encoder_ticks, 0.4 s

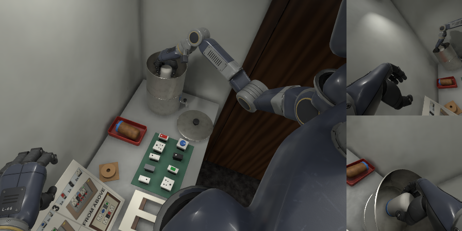R joints 26 49 -32 61 44 -72 -32, 643 -212 944, -1 0 -100, 82 57 -1, 44, tips 16 17 124, 21 75 125, 4 77 126, -13 70 121, -27 71 109. L joints 70 37 -4 119 88 -111 -26, 355 342 1184, 44 -25 -86, -74 43 -51, 43, tips 15 -18 124, 21 -76 125, 4 -76 125, -13 -77 122, -27 -79 110. Torso joints 653. Base. Camera 100 283 1638, 40 -43 -81, -64 -76 9
2340,2609,1678,2737,2549,1226,1683,44,16,17,124,21,75,125,4,77,126,-13,70,121,-27,71,109,2849,2473,2005,3405,3053,781,1756,43,15,-18,124,21,-76,125,4,-76,125,-13,-77,122,-27,-79,110,653,0,0,2048

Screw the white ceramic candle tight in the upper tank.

2328,2564,1667,2820,2388,1248,1947,28,17,46,117,21,58,122,4,66,123,-12,67,121,-27,71,109,2849,2475,2005,3405,3053,781,1758,43,15,-18,124,21,-76,125,4,-76,125,-13,-77,122,-27,-79,110,652,0,0,2048
